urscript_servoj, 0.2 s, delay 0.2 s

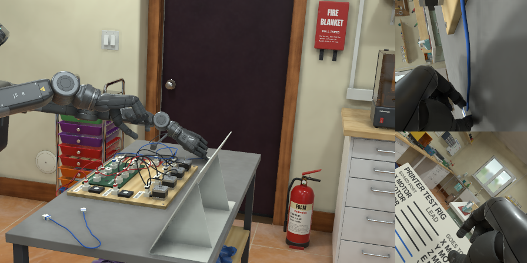R joints 143 69 -121 100 76 -37 25, 596 -354 1150, 55 0 -84, 81 25 53, 10, tips 15 29 124, 15 65 125, 6 43 74, -10 40 66, -21 39 59. L joints 82 33 -77 39 -76 26 86, 796 339 872, 71 34 -61, -43 90 0, 4, tips 15 -33 125, 15 -60 126, 6 -44 75, -10 -40 66, -21 -39 60. Torso joints 230. Base. Camera 710 -1684 1498, 3 97 -25, 100 -1 5
servoj([2.4936, 1.1974, -2.1046, 1.7534, 1.3319, -0.6428, 0.4373]) # right
rq_move(227) # right
set_thumb([0.015, 0.029, 0.124]) # right
set_index([0.015, 0.065, 0.125]) # right
set_middle([0.006, 0.043, 0.074]) # right
set_ring([-0.010, 0.040, 0.066]) # right
set_little([-0.021, 0.039, 0.059]) # right
servoj([1.4230, 0.5698, -1.3430, 0.6853, -1.3331, 0.4509, 1.5021]) # left
rq_move(245) # left
set_thumb([0.015, -0.033, 0.125]) # left
set_index([0.015, -0.060, 0.126]) # left
set_middle([0.006, -0.044, 0.075]) # left
set_ring([-0.010, -0.040, 0.066]) # left
set_little([-0.021, -0.039, 0.060]) # left
set_torso([0.230])
set_base([0.000, 0.000, 0.0000])

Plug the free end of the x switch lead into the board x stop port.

servoj([2.4946, 1.1983, -2.1043, 1.7547, 1.3315, -0.6437, 0.4376]) # right
set_index([0.015, 0.066, 0.125]) # right
servoj([1.5102, 0.6087, -1.3947, 0.7539, -1.3889, 0.4965, 1.6256]) # left
rq_move(255) # left
set_thumb([0.016, -0.038, 0.123]) # left
set_index([0.017, -0.055, 0.125]) # left
set_middle([0.006, -0.044, 0.072]) # left
set_ring([-0.010, -0.040, 0.063]) # left
set_little([-0.020, -0.039, 0.057]) # left
set_base([0.000, 0.000, 0.0002])
